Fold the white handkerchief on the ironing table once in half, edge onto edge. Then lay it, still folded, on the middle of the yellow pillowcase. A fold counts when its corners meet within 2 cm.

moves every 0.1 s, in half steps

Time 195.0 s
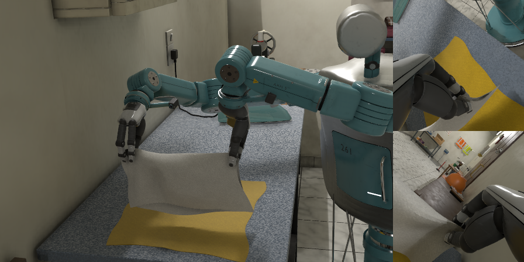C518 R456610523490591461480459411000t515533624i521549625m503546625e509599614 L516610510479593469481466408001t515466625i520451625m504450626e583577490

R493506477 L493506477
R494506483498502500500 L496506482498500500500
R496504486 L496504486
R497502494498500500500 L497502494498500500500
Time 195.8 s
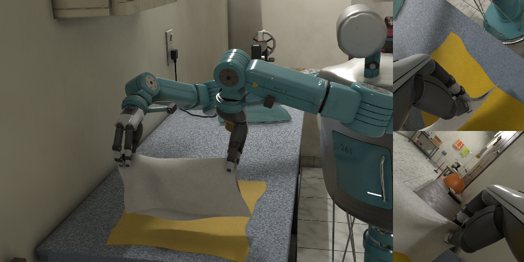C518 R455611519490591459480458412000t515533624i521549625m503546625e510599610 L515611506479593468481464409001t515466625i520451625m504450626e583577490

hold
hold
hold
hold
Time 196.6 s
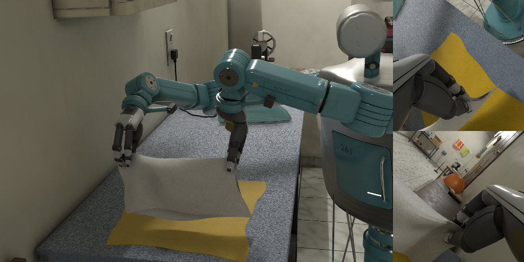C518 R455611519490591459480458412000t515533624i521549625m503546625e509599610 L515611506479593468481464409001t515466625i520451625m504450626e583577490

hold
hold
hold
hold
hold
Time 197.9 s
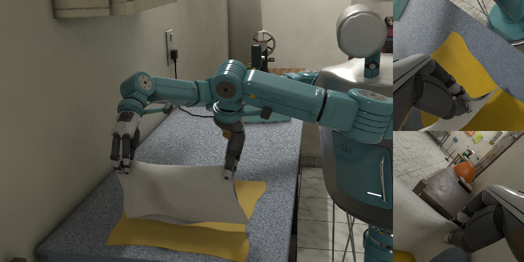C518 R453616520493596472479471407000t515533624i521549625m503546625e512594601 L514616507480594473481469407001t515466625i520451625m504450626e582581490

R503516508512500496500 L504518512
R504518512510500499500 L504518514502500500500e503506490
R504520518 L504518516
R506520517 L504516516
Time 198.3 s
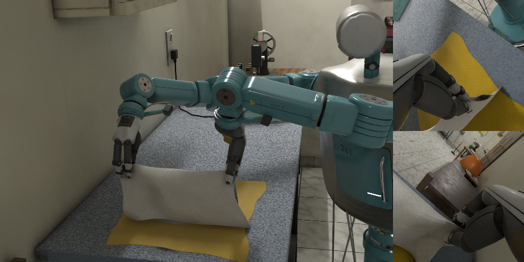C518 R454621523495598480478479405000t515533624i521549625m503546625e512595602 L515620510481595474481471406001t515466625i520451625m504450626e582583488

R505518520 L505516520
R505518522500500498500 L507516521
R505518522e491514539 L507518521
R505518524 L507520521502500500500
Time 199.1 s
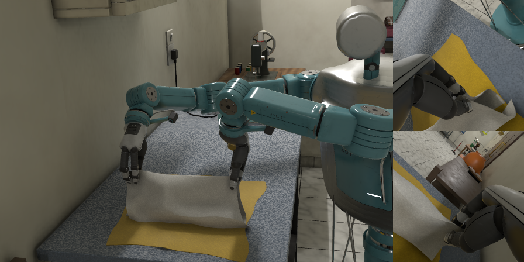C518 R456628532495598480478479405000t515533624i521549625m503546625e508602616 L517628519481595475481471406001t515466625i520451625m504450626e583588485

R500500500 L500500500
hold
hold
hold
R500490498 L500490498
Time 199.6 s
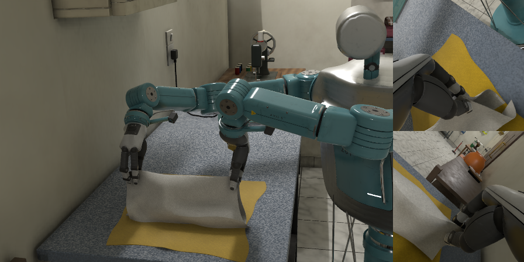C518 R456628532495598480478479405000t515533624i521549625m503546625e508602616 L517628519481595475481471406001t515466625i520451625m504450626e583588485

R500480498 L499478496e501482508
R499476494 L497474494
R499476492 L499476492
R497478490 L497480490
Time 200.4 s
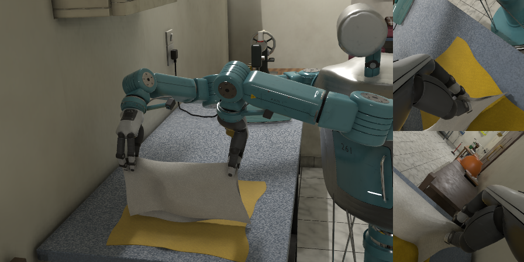C518 R455617528495598480478479405000t515533624i521549625m503546625e510594609 L516617515481595475481472406001t515466625i520451625m504450626e582582489

R494472485494500503500 L494474485
R496474484 L494474483498500500500
R496482484494500501500 L496480482
R493490481494500501500 L495488480
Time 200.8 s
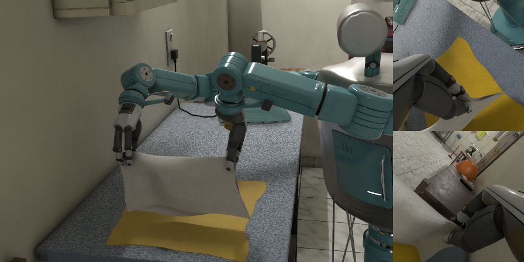C518 R454612524494597476479475406000t515533624i521549625m503546625e511591605 L515612511481595475480471406001t515466625i520451625m504450626e582579491

R493494479494500503500 L493494479
R495496476494500503500 L493498477
R493496479 L493498477
R493498481496500501500e510490468 L493498481e498490512
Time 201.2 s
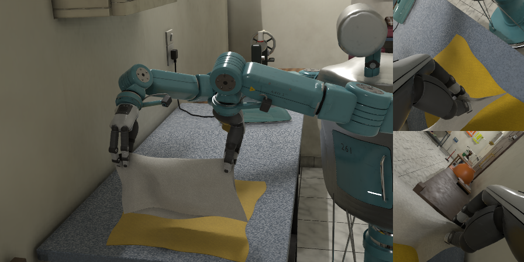C518 R453612520493596473479472406000t515533624i521549625m503546625e514589598 L514611507481595475481471406001t515466625i520451625m504450626e581578493

R496500484 L496500484
R494502489 L496502488
R499500490e525476458 L499504490
R501502494 L501504494
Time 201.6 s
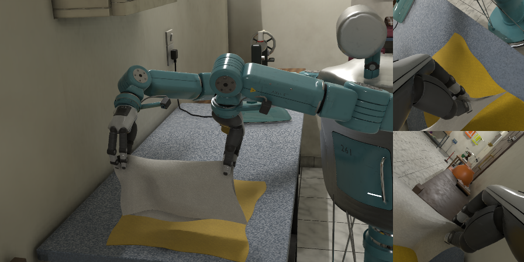C518 R453612517493596471479470407000t515533624i521549625m503546625e517586590 L513612504481595475481471406001t515466625i520451625m504450626e581577494

hold
hold
hold
hold
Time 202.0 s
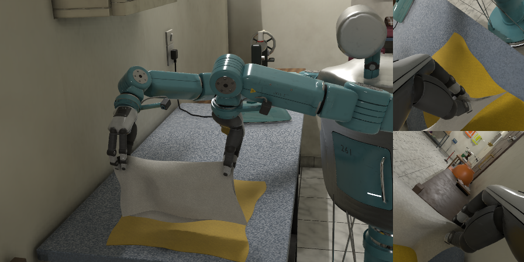C518 R453612517493596471479471407000t515533624i521549625m503546625e518586590 L513612504481595474481471406001t515466625i520451625m504450626e581577494

hold
hold
hold
hold
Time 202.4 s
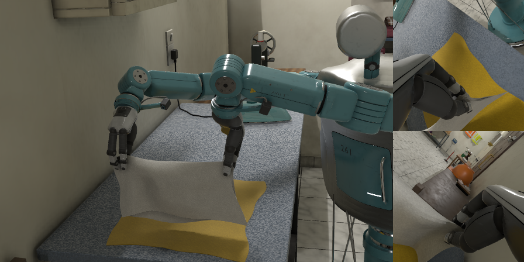C518 R452612517493596471479471407000t515533624i521549625m503546625e518586590 L513612504481595474481471406001t515466625i520451625m504450626e581577494

hold
hold
hold
hold
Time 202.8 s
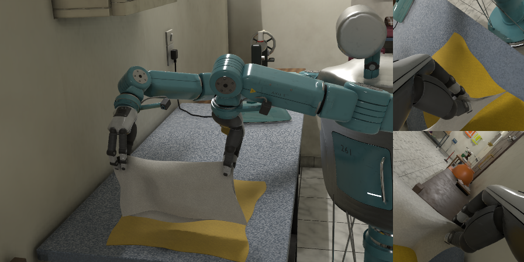C518 R452612517493596471479471407000t515533624i521549625m503546625e518586590 L513612504481595474481471406001t515466625i520451625m504450626e581577494

R500504502e492510513 L500506500
R500512502 L500514502
R501516504 L501516506
R503514506 L503514508
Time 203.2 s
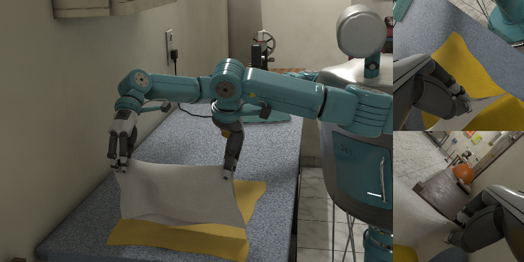C518 R453615518493596472479471407000t515533624i521549625m503546625e515589594 L513615505481595474481471406001t515466625i520451625m504450626e581579492

R504512512 L504510512
R504510518 L506510515
R505510520 L507510519
R507512521 L505508522
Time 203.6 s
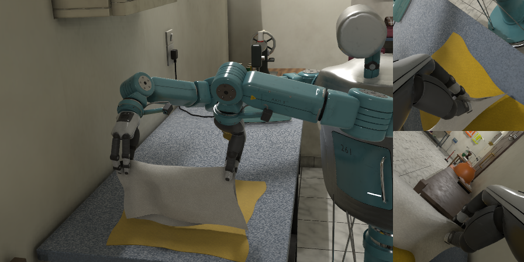C518 R453617521493596472479471407000t515533624i521549625m503546625e511595602 L514617508481595474481471406001t515466625i520451625m504450626e582580490

R507510523498500500500 L505506524
R507508525 L507506523
R507506525 L507506525
R507506525 L507506525e504494497
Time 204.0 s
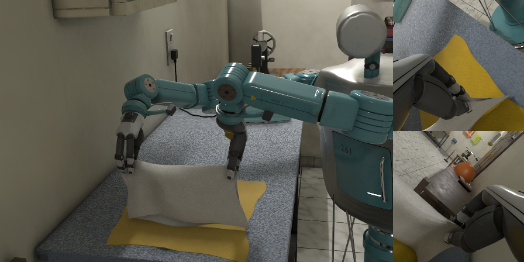C518 R455618526492595471479470407000t515533624i521549625m503546625e509599611 L515618513481595474481471406001t515466625i520451625m504450626e583581488

R508506527 L507506525498500500500
R510508527 L508508527
R508512527 L506512528
R505514526498500500500 L505514526
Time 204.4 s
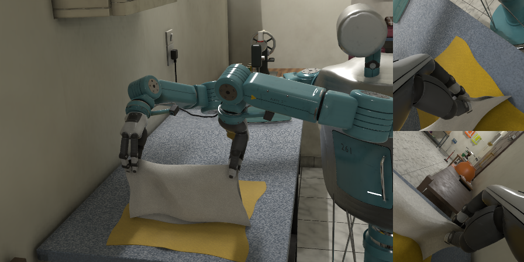C518 R456621532492595471479470407000t515533624i521549625m503546625e508602619 L517620519481594473481470407001t515466625i520451625m504450626e583580488

R505514526 L507514525
R505516526 L507514523498500500500
R505518524 L507516521
R505518522498500498500 L507518521
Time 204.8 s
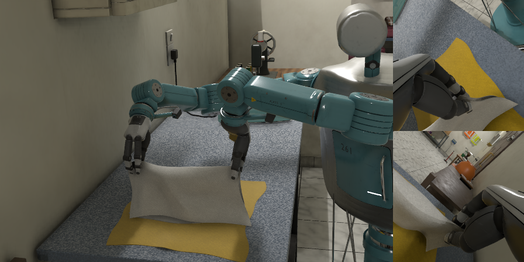C518 R457624537492595470479469407000t515533624i521549625m503546625e508605626 L518623524480594472481469407001t515466625i520451625m504450626e583581488

R507518519 L505520520498500500500
R506520517e502508528 L503520520
R504522518498500500500 L503520520
R502520518 L504520518498500502500
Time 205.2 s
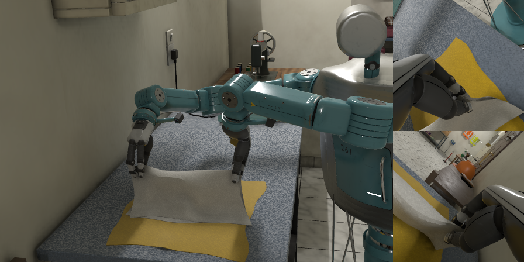C518 R458628541492595469479468408000t515533624i521549625m503546625e509608632 L519628528480594471481468407001t515466625i520451625m504450626e582584488

R503512510 L505514509
R501504504 L502506502500500500500
hold
hold
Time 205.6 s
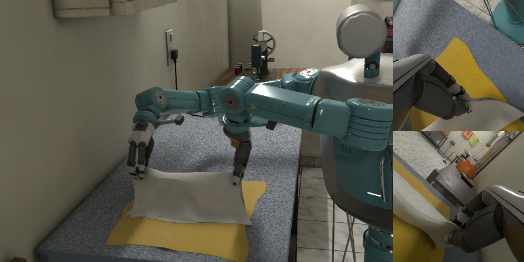C518 R459630542492594468479467408000t515533624i521549625m503546625e509609634 L519629529480593471481467408001t515466625i520451625m504450626e582584488

hold
hold
hold
hold
R503506508498500502500 L503506508498500500500
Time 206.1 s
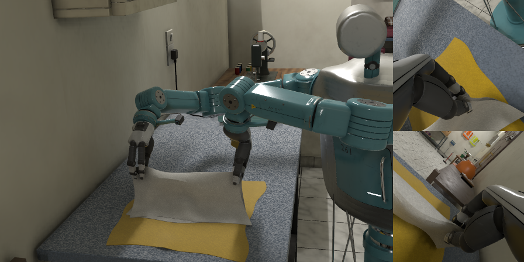C518 R459630542492594468479467408000t515533624i521549625m503546625e509609634 L519629529480593471481467408001t515466625i520451625m504450626e582584488

R506512515 L506512515496500501500
R505516520496500501500 L505516520e499496504
R502516516 L504516518496500501500
R504518516496500501500 L504516516496500503500
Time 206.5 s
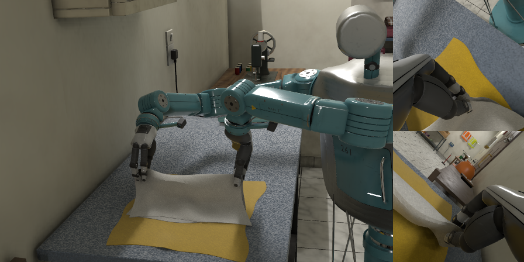C518 R459633546492594466479465409000t515533624i521549625m503546625e510611638 L520633532480593468481464408001t515466625i520451625m504450626e581584489

R506518515494500501500 L504516516496500503500
R506520515494500501500 L504520514496500501500
R502524514496500501500 L504522514496500501500
R504522512494498503500 L504522514496500501500
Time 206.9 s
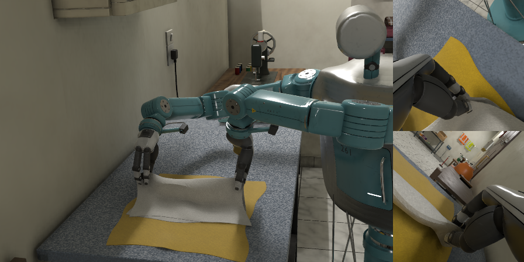C518 R460636548491592463479462410000t515533624i521549625m503546625e512615643 L521636535479591466481462410001t515466625i520451625m504450626e581585490

R504522512494500503500 L506522513494500501500
R504522514494500501500 L506522513494500503500
R502522512494500501500 L504522512496500503500
R501520510 L503518510496500501500
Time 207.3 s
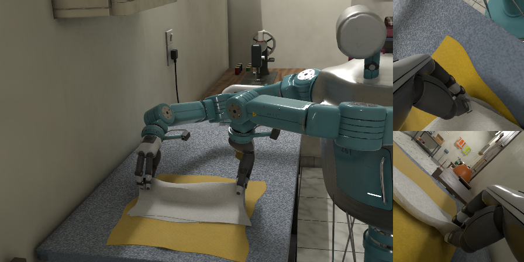C518 R461641551490590458480457412000t515533624i521549625m503546625e514618647 L522641538477590462482458411001t515466625i520451625m504450626e580587491

R501516508498500500500 L503516508
R503512506 L503512506
R502510502 L501510504
hold
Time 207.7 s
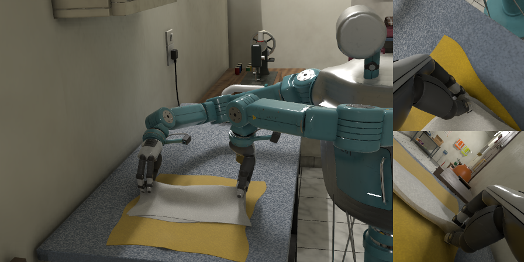C518 R461644552489590458480456412000t516533624i521549625m503546625e514620648 L522644539478589461482457412001t515466625i520451625m504450626e579588492

R500502500 L500502502
hold
L500500500
Rt503529489 Li500510496
R500500500t502521493i500493496m502499498 Lt501489496i501503498m500500498
Rt500504498i500509500m501513500 Lt500501498i501489501m500489500
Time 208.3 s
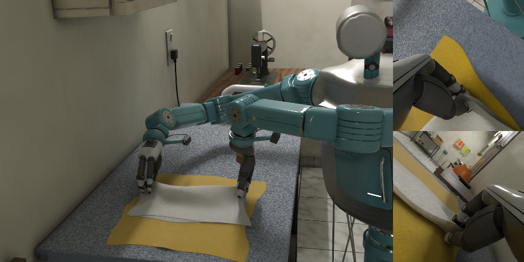C518 R461644552489590458480456412001t516534625i521550625m503549625e514620648 L522644540478589461482457412002t515465625i522449626m504448626e579588492

R500498502t500492500i500522502m500518501 Lt500509499i499482501m500486500
Rt499488500i500518501m501520501 Lt500512500i499481500m500482500
Ri500512500m501513500 Li500488499m500489499
Rt500495500
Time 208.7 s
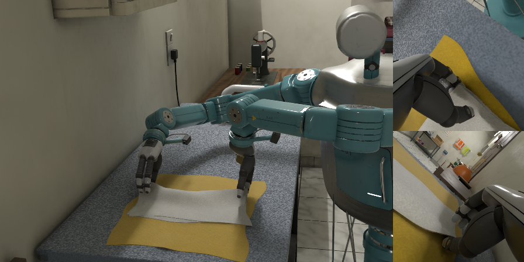C518 R461644553489590458480456412030t515524624i521570625m504569625e515620649 L522644540478589461482457412030t515476624i521431625m504430625e579588492

Rt500499500i500501500 Lt500501500i500499500
hold
L500498500
R500498500
R500496502 L500498502
